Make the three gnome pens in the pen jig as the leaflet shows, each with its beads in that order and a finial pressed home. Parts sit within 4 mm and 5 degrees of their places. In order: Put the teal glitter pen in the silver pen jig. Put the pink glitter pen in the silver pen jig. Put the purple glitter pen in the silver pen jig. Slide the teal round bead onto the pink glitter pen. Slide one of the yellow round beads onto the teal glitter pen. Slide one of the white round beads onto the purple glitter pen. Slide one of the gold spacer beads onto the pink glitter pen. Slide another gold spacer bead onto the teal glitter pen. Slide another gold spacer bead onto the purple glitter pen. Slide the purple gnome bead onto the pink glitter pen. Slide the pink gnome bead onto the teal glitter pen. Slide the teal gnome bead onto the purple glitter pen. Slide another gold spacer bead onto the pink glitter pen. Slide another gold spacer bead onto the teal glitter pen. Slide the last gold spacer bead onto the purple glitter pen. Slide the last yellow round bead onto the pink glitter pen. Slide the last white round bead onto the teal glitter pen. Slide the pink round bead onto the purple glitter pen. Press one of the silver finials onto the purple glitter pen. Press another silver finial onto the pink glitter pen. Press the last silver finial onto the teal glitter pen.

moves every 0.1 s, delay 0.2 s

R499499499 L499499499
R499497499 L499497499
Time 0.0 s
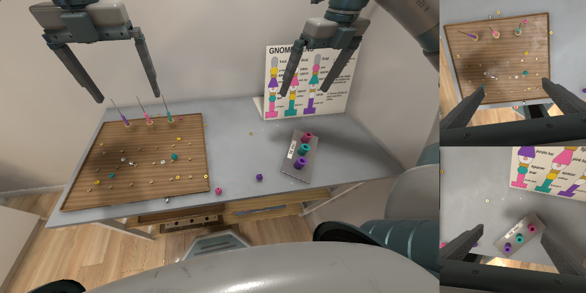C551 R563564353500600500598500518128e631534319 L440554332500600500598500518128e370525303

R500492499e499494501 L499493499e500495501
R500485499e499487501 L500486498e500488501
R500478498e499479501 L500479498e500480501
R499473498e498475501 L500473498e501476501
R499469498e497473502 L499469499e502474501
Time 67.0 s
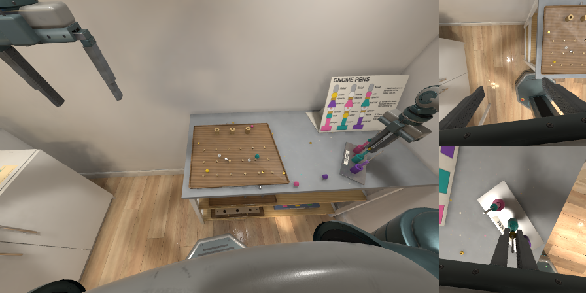C551 R668634348500600499523500403014e660550265 L416554329500600500598500518128e353517281

hold
R499499499500500500524
hold
hold
hold
R498498498
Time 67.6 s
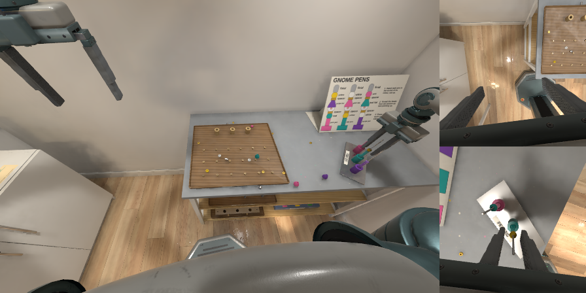C551 R668634348500600500523500403038e660550265 L416554329500600500598500518128e353517281

R492497497
R482496495
R466497496
R451499497
R439503498500499500500
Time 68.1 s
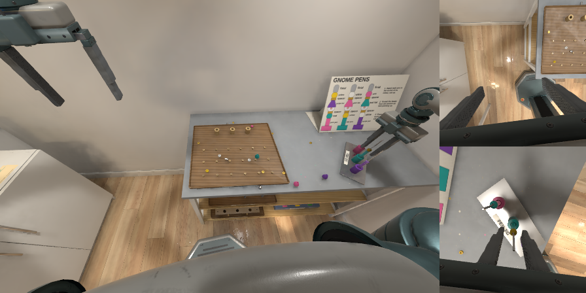C551 R664634347500600500523500403038e660550264 L416554329500600500598500518128e353517281

R434506499
R433507499500499500500
R434506500500499500488
R435506500500498501500
R435507500
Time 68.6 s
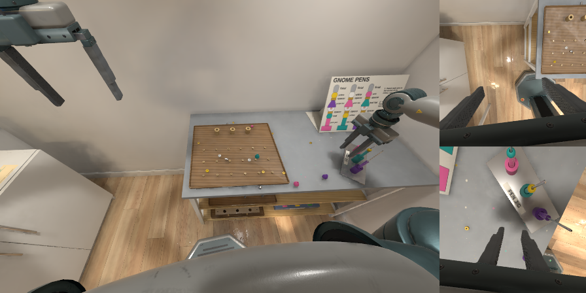C551 R637636347501600500524500403038e660551268 L416554329500600500598500518128e353517281

R435506500e490505532 Le501500501
R435506500500499501500
R432505501
R431506500500498500500
R433507499500498500500
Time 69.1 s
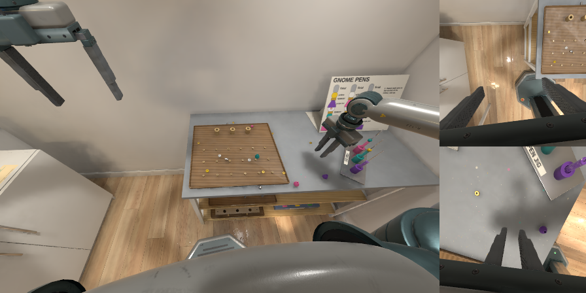C551 R608640348500600500526500404026e655554282 L416554329500600500598500518128e353517281

R434507499
R434506498500499501500
R434505499500499501500e468510549
R434504500500498501500e464508550
R434504500
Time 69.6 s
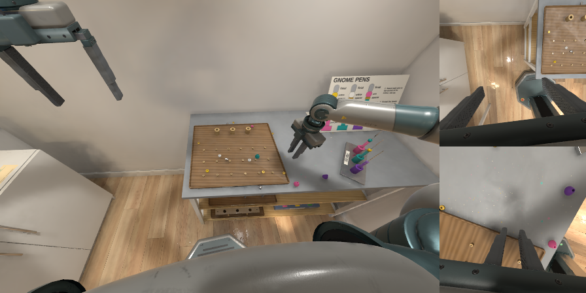C551 R578643348501600500528500404026e645558303 L416554329500600500598500518128e353517281

R435504500
R436505500500499500500
R438506501500498500500
R443508501
R459512500e466511525
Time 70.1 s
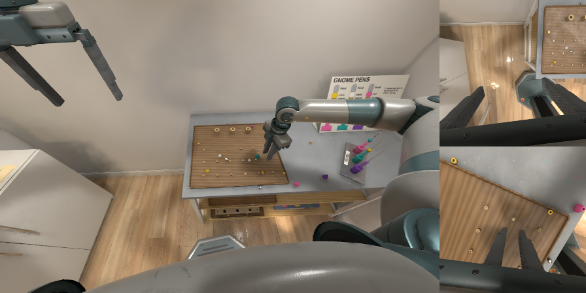C551 R549646349501600499530499405026e625563324 L416554329500600500598500518128e353517280

R477514499e481509513
R492510499e492505505
R498505499
hold
hold
